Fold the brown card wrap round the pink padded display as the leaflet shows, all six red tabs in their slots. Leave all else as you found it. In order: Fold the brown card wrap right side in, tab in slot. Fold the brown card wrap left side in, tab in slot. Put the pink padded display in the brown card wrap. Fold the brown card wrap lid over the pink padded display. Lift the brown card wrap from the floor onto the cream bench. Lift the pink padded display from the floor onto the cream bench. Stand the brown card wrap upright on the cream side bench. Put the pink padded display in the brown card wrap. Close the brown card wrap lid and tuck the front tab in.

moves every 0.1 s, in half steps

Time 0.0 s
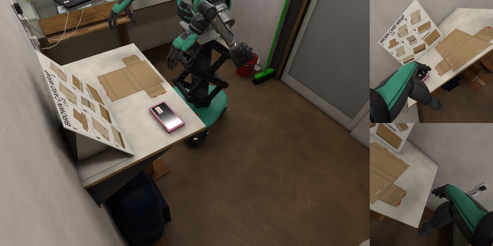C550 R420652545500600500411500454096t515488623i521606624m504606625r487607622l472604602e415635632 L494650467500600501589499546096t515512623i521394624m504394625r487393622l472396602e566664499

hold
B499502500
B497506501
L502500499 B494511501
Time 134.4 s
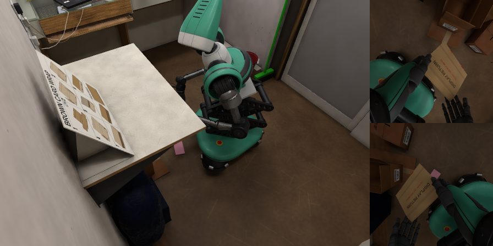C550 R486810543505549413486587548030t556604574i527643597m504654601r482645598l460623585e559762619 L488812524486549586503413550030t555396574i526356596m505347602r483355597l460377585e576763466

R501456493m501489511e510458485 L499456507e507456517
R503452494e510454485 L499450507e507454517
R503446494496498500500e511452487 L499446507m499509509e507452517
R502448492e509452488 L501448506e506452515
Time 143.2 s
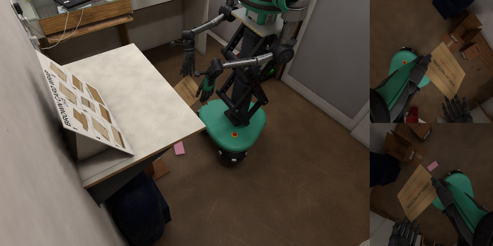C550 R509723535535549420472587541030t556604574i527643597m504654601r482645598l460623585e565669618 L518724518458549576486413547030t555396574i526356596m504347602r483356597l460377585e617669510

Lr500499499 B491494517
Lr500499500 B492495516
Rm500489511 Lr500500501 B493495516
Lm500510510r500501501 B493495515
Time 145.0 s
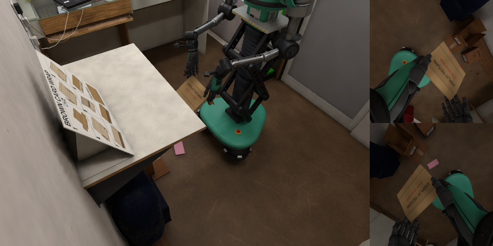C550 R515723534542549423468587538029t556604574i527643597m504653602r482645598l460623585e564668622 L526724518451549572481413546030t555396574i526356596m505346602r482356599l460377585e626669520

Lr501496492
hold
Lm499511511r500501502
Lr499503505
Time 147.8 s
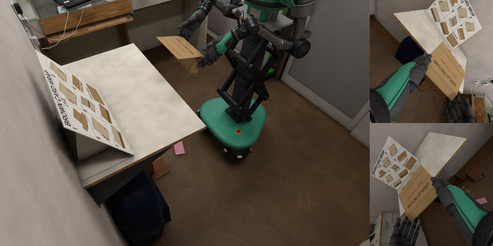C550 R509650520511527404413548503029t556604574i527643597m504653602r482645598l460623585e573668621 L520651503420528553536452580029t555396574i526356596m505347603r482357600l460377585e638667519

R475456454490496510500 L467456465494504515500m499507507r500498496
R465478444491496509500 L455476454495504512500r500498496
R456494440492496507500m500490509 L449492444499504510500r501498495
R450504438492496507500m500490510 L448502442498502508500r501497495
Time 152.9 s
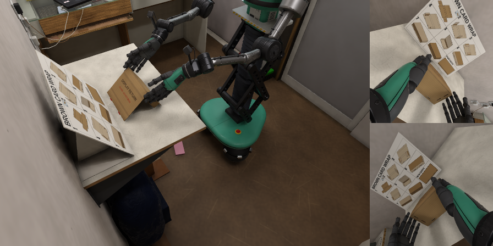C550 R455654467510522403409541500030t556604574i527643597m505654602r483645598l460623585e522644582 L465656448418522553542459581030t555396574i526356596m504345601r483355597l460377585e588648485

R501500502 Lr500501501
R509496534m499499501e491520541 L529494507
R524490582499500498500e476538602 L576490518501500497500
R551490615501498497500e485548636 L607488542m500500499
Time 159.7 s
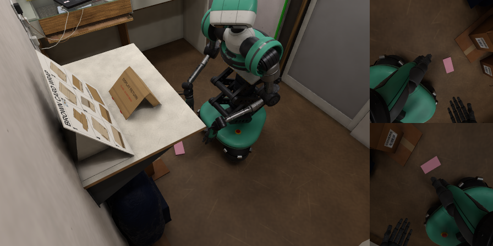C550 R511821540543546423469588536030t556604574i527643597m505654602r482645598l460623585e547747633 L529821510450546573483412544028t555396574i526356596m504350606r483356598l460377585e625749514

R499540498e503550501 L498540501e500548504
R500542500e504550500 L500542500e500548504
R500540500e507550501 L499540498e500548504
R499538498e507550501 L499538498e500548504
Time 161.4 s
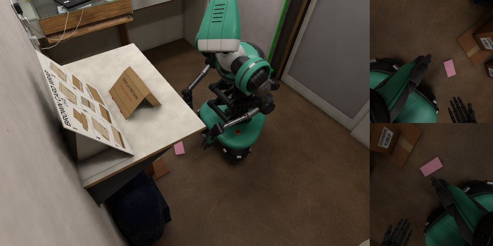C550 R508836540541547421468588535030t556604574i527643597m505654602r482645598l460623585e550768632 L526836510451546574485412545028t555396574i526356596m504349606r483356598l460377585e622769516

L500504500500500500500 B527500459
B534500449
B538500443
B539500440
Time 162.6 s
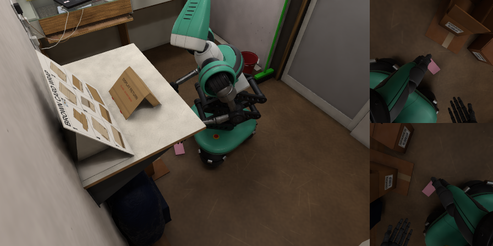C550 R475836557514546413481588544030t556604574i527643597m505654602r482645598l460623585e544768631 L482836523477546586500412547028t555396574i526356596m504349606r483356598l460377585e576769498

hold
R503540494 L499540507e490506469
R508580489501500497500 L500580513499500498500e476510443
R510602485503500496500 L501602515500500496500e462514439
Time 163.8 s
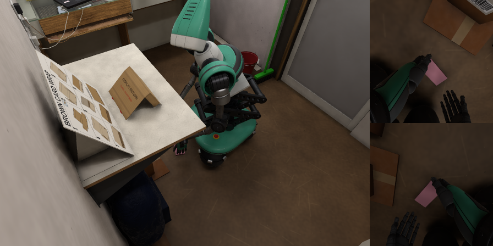C550 R479883550516547413485588545030t556604574i527643597m505654602r482645598l460623585e521776616 L484883530479547586496412547028t555396574i526356596m504349606r483356598l460377585e548776488

R504544498 L501542506498500496500
R504524498 L502524504
L501508502
hold
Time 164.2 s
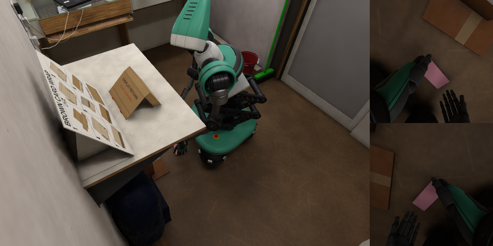C550 R480890550516548414485587546030t556604574i527643597m505654602r482645598l460623585e517777610 L484890531480548585495412548028t555396574i526356596m504349606r483356598l460377585e542777491

hold
hold
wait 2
L498500501
hold
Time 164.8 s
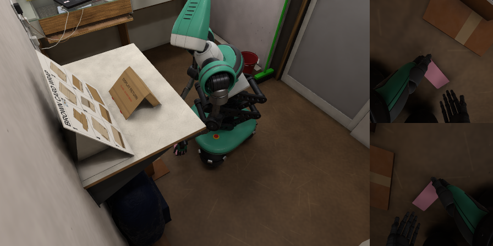C550 R480890550516549414485587546030t556604574i527643597m505654602r482645598l460623585e517777610 L484890531480548585494413548028t555396574i526356596m504349606r483356598l460377585e542777491

hold
hold
R502508499 L505508504
R504516495499500503500 L508516507499500503500
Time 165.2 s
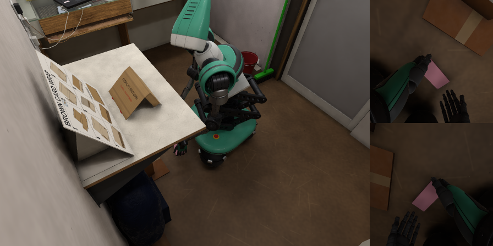C550 R480891550516549414485587546030t556604574i527643597m505654602r482645598l460623585e516777610 L485891532480548585495413548029t555396574i526356596m504349605r483356598l460377585e541777491

R505520493 L507520510498498505500
R508520493499500503500 L507520508
R504518495500502504500 L505518509499500503500
R506516494500500504500 L504516507499500503500
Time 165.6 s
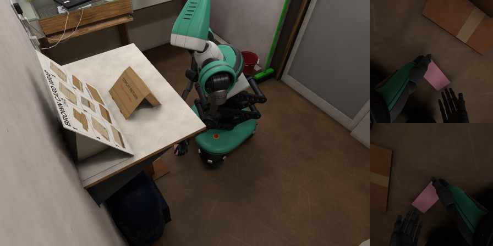C550 R482895548514548414483587546030t556604574i527643597m505654602r482645598l460623585e514777604 L486895533478548585497413549029t555396574i526356596m504349605r483356598l460377585e537777495

R504514495500500504500 L504516507500500504500
R504514495499500503500 L502514504
L502508504
L500502500498500501500
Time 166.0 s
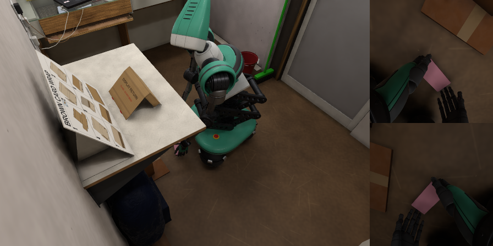C550 R482898547513548413481587545030t556604574i527643597m505654602r482645598l460623585e510776599 L486898534477548585499413549029t555396574i526356596m504349605r483356598l460377585e532777498

hold
hold
hold
R503502496 L501502506
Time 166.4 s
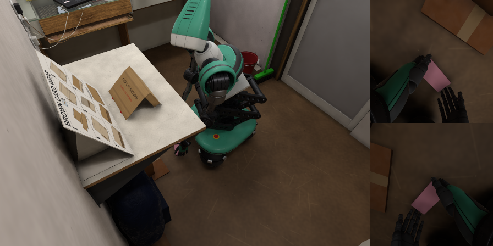C550 R482898548514548413481587545030t556604574i527643597m505654602r482645598l460623585e510776599 L486898534477548584499413549029t555396574i526356596m504349605r483356598l460377585e533777498

R504502491499500503500 L500502512
R503502489 L498500513
R502500492 L498500508
R502500495 L498500505
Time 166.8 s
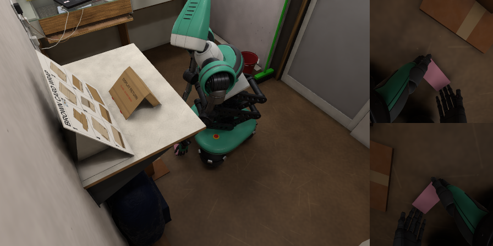C550 R483898546513548413480587545030t556604574i527643597m504654601r482645597l460623585e509776597 L486898536477548584499413550029t555396574i526356596m504348604r483356598l460377585e531776499

R502498495 Lm500498497
Rm500499500 L499498503501500502500m500498497
hold
R501498497 Lm500498496
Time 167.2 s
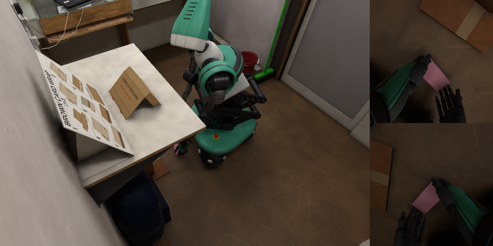C550 R483898546513549414480587546030t556604574i527644596m504654601r482645597l460623585e509776597 L486898536476548584499413550029t555396574i526356596m504348604r483356598l460377585e530776500

Rm500499501 L499498503m500498496
Rm500500501 Lm500498496
R501498497 Lm500498496
R502498495m500498502 L500498504m501498495
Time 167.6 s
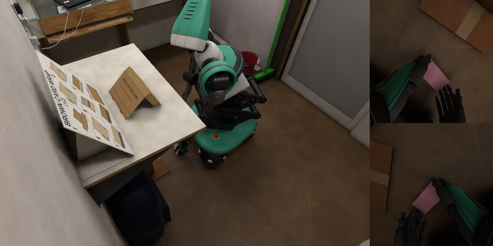C550 R483898545513549414480587546030t556604574i527644596m504655601r482645597l460623585e509776596 L486898536476549584499413550030t555396574i526356596m504347603r483355598l460377585e530776500

R502496492m500498502 L499498507m501497494
R504496491 L498498508m500497494
R504496491i500499501r500498502 L497496506m500501501
R504494491m500497503 L497496506i501501501m500502504
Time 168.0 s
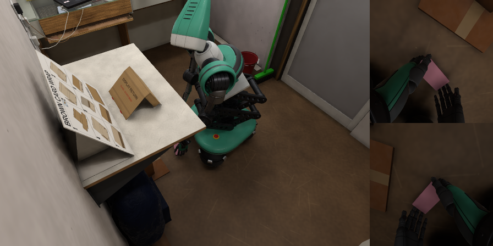C550 R483898545513549414480586546031t556604574i527644596m504655600r482646596l460623585e509776596 L486898537477549584499413550031t555396574i526356596m505344598r482353594l460377585e530776500

R506494490 L498496508r500503504
R506494490i500498502m500497504r500497503 Li501501502m500502504r500504505
Ri500498503r500497504 L498494508i500501502
R504490491 L498490508
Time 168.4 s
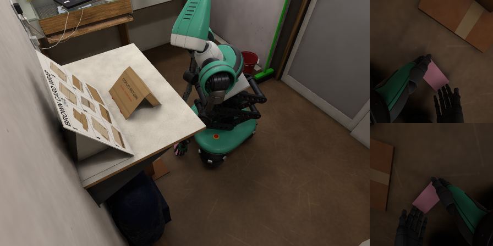C550 R483898544513550414480586547031t556604574i527644595m504656599r482647595l460623585e510776596 L485898538477550584499414551032t555396574i527356597m504343598r482352594l460377585e529776501

R503486489m500495506 L498486508m500503503r500505506
R503478489r500495506 L498476508i501500500m500503504r501506507
R504466491i500499501 L499466510
R506452490m500494507 L499452510503500501500i500500499m500504505r501507508
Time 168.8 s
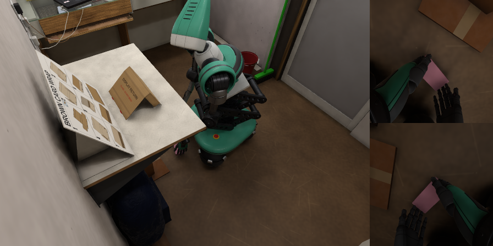C550 R484894544513550414480586547030t556604574i527643598m504656599r482647595l460623585e515777602 L485894538477550584499414551031t555396574i527357597m504343598r482352594l460377585e538777497

R504440491 L498442508r501508509
R501440490m500493507 L498440508m500504504r500509510
R503446489m500493508r500495506 L499446510m500504504
R503458489m500492508 L500458512m500505505r500509510
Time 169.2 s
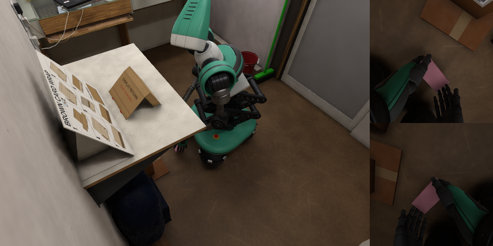C550 R484883544513551415480585548030t556604574i527642598m504655599r482647596l460623585e526776612 L485883538477551583499415552030t555396574i527357597m504345599r482353595l460377585e551777494

R505470488i499500499m500492509r500494507 L499472510m500506506r501509510
R503484489r500493507 Lm500506506r501510510
Ri499501499m500491509 L498492513m500506506r501510510
Ri499500500m501491510 L498496513m500505505r501510510
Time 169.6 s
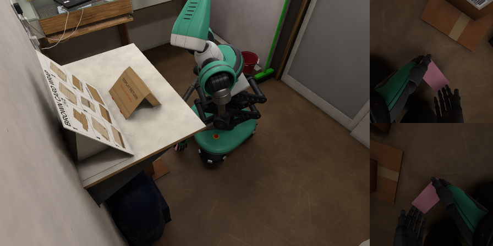C550 R484881544513551415480585548030t556604574i526642598m504655600r482646596l460623585e529776614 L485881538478551583499415552030t555396574i527357597m505346601r482354596l460377585e554776493

L498496513
R504494486i500501499m501491510r501493507
R502488487m501490510 L498488513m499504505r501510510
R502480487e497498515 L496480514e507498487
R500472487i500501499m501490510r501493508e493498524 L493472513e507498476
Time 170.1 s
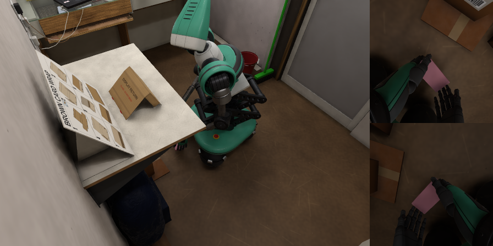C550 R483880544513551415479585548030t556604574i526643597m504654601r482645597l460623585e529776615 L485880538478551583499415552030t555396574i527357597m504346601r482354596l460377585e555776492

R500468484m501490510r501493508e496498523 L493468513m500506507r501510511e506496469
R501476486i500501499 L496476514e505498479
Ri500501499m501490511 Le500498491
Rr500493507
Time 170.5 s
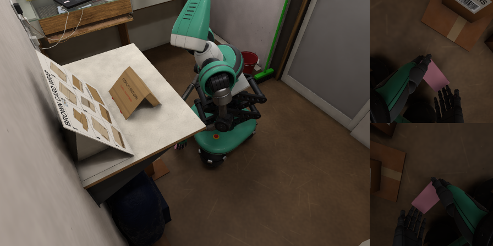C550 R483875544513551415479585548030t556604574i527643597m505654601r483645597l460623585e529775619 L485875538478551583499415552030t555396574i527357597m505346601r483354597l460377585e556775488

Ri500501499 Lm499506507r500511511
Rm500490510
Rm500489510
R503492485i500499501 L496492514m500506506
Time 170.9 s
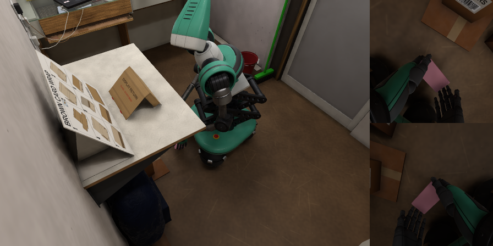C550 R483875544513551415479585548030t556604574i527644596m505654602r483645598l460623585e529775619 L484875537478551583499415552030t555396574i527357597m504346602r482355597l460377585e556775487

R501476486m500490510 L496476514m500506506r501510509
R500456484 L494456515
R499430485m500490510 L492430514m500506506r501510510
R498410483 L491412512r501510510
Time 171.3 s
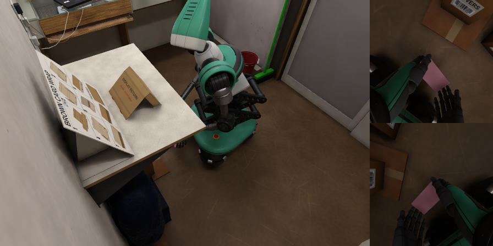C550 R482870544513551415479585548030t556604574i527644596m504653602r483644598l460623585e532774622 L484870537478551583499415553030t555396574i527357597m504347602r482355597l460377585e560774486

R498402483 L491402512
R498400483e515486533 L491400512e531486478
R497400486 L492400514e525488479
R497400486r500494506 L493400513508500502500e522488481
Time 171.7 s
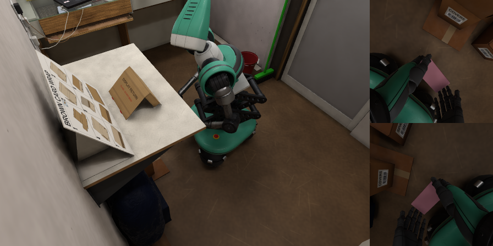C550 R480848543512552415479585549030t556604574i527644597m504653602r482644598l460623585e537771628 L482848537477552583499415553029t555396574i527357597m504347602r482355597l460377585e567771482

R499400485 L493400513e517490486
R497402486r500495506 L492404511m500505506e514492488
R498420488 L492420511e509494491
R500442487m500491510 L493440513e504496495
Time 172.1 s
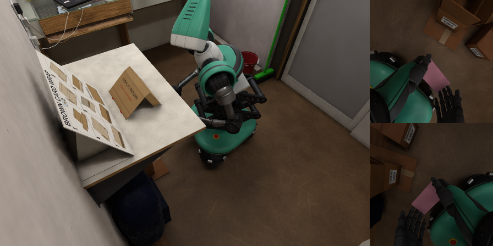C550 R479829543512552415479585549030t556604574i527644597m504653602r482645598l460623585e538769631 L481829537477552583499415553029t555396574i527357597m504347602r482355597l460377585e569770479

R502466487 L496466514m500505505e504498498
Rm500490510 Lm500504504
hold
Lm500505505r501510510
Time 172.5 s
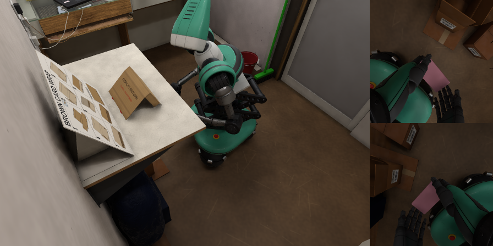C550 R479825543513551415479585548030t556604574i527644597m504654601r482645597l460623585e538769632 L480825537478551583499415553030t555396574i527357597m504346602r482355597l460377585e569769479

hold
R502490487r500494506e510496490 L497490511e507494512
R500480488e519486481 L497480511507498505500e511484524
R500466488r500495505e523472479 L495466512e514472529
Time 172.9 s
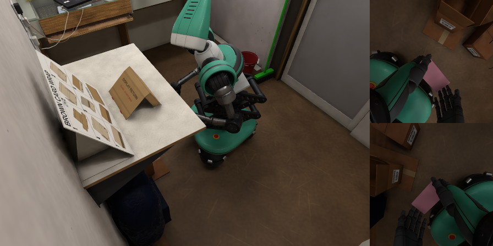C550 R478823543513551415479585548030t556604574i527644597m504654601r482645597l460623585e539768630 L480823537477551583499415553030t555396574i527357597m504346601r482355597l460377585e570768480

R502458487491500500500r500494506e523460479 L497458511m500506506e510460531
R502450487e524452478 L497450511r501511511e510452531
R503444489m501489511e523450476 L500444512e511450533
R505444488e521450480 L498444513m500506507e509450529
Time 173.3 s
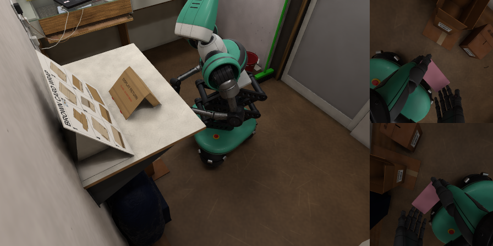C550 R478813543512551415478585547030t556604574i527644597m504654601r482645597l460623585e543759626 L479813536476551583500415553029t555396574i527357597m504347602r483355597l460377585e572759486

R505452488e516450482 L500452513e508450523
R505456488493502499500e514450483 L500456513e507450521
R505456488e513450486 L500456513508500502500e506450519
R505454488e512450484 L498454513e506450519
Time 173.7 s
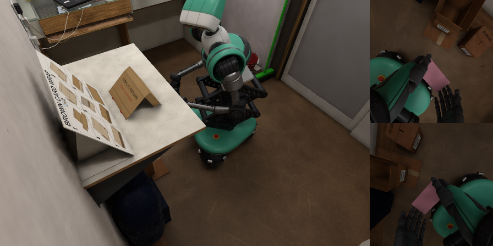C550 R478803543511551415478585548030t556604574i527644597m504654601r482645597l460623585e546749623 L479803537476551583500415553030t555396574i527357597m504347602r483355597l460377585e573749490

R505454488r500494507e510450485 L500454512r500511511e506450519
R507458487m500488511e510452485 L500458513e505450518
R505458488e510452485 L500458513e505452518
R505456488e510452485 L499456514e503452519
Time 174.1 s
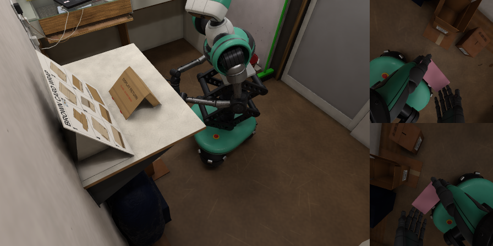C550 R478794542511551415478585548030t556604574i527643597m504653601r482645597l460623585e548738621 L479794536476551583501415553030t555396574i527357597m504346602r482355597l460377585e574739493

R508458489r500494506e508452486 L500458513e502452517
R508458489m500488512e508452486 L500458513e504452516
R507458487e508454486 L500458513e502452517
R507458487r500494506e508454485 L500458513e503454519
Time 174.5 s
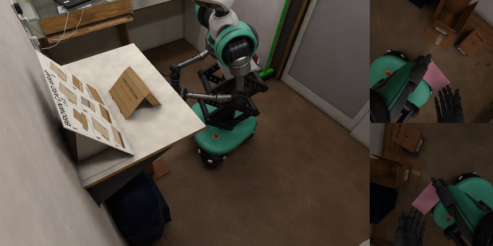C550 R478785543511551415478585548030t556604574i527643597m504653602r482645597l460623585e549728619 L479785537476551583501415553030t555396574i527357597m504347602r482355597l460377585e574729495

R507460487494500497500e508454485 L500460513e502454517
R505460488e508454485 L500460513509498500500r501511511e501454518
R505460488e508454485 L499460514e501454518
R508458489e509454484 L501458515e502454520
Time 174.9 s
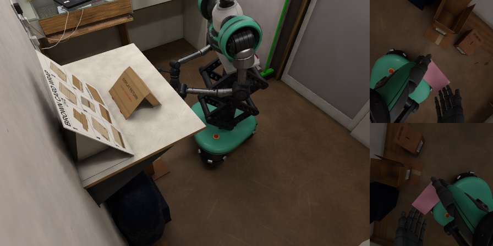C550 R478778543512551415478585548029t556604574i527643597m504653602r482645597l460623585e550719616 L480778536476551583500415552030t555396574i527357597m504347602r482355597l460377585e575719498

R509458488491500496500e511454483 L500458513e503454521
R508462486e510454481 L500464513e502454524
R507472487e507454480 L501472515507500501500e501454522
R507482487494500497500m500489511e509468479 L501482515e500466521
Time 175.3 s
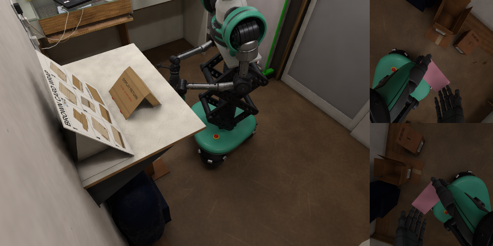C550 R478769543512551415479585548029t556604574i527643597m504653602r482645597l460623585e552709613 L480770537477551583499415553030t555396574i527357597m504346602r482355597l460377585e575709502

Re508486482 Le502486520
L500502513
hold
hold
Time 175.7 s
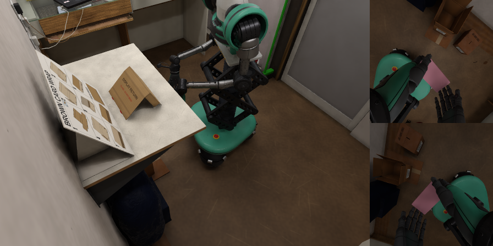C550 R479769543513551415480585548030t556604574i527643597m504653602r482645597l460623585e553708611 L480769537477551583499415553030t555396574i527357597m504347602r482355598l460377585e575708504

Rm501489511 Lm501506506
hold
hold
B499499503
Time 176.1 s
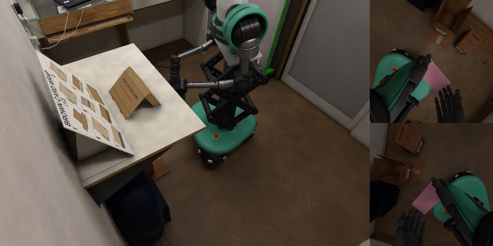C550 R479769543513551415480585548030t556604574i527643597m505653602r482645597l460623585e553708611 L480769537477552583499415553029t555396574i527357597m505347602r483355598l460377585e575708504

Rm500489511 Lr500511510 B498499506
B497498509
B496498511
Lm500506505 B496497513
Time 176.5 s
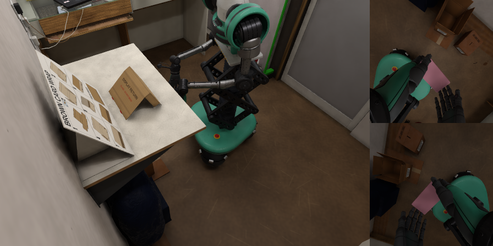C550 R480769542514551415479585548030t556604574i527643597m504653602r482645597l460623585e553708612 L482769536475552582498415553029t555396574i527357597m505347602r483356598l460377585e578708505

Lm500505505 B496497514
Lm500506506 B495497516
L496496514m500505506 B494497517
B494496518
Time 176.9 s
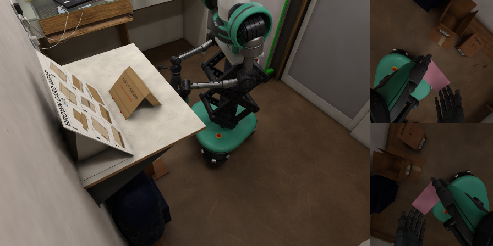C550 R483769539518551416476585547030t556604574i527643597m504653602r482645597l460623585e552708613 L485769533472552581496415553029t555396574i527357597m504347602r482356598l460377585e582708507

Lm500506506 B495496518
R505498488 Lm500506506 B495496517
Lm500505506 B495497516
Lm500506506 B495497515
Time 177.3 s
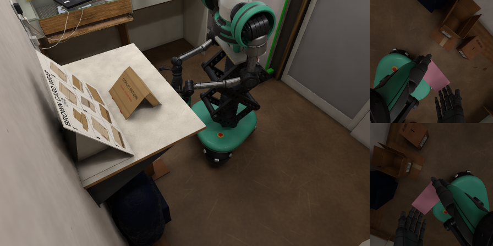C550 R485769537523551417474585546030t556604574i527643597m504653602r482645597l460623585e551708614 L488769531468552579493415552029t555396574i527357597m504347602r482356598l460377585e586708510

Lm500505506 B495497514
B496497512
Rm500489510 Lr501510510 B497498510
Lm501505505 B498499507
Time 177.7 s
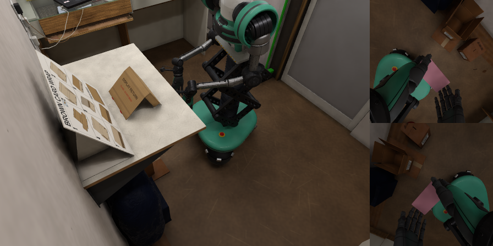C550 R488769536525551418472585545029t556604574i527643597m504653602r482645597l460623585e550708615 L490769530465552578491415552030t555396574i527357597m504347602r482355597l460377585e589708512

B498499505
hold
Rm500488511r500495506 B500500502
B499500503
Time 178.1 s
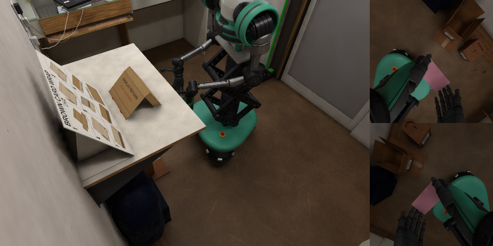C550 R489769535526551418472585544029t556604574i527643597m504653602r482645597l460623585e550708615 L491769530464552578491415552030t555396574i527357597m505346602r482355597l460377585e590708512

B498499506
B497498508
Rm500488512r500496505 Lm500506506 B497498510
B496497513
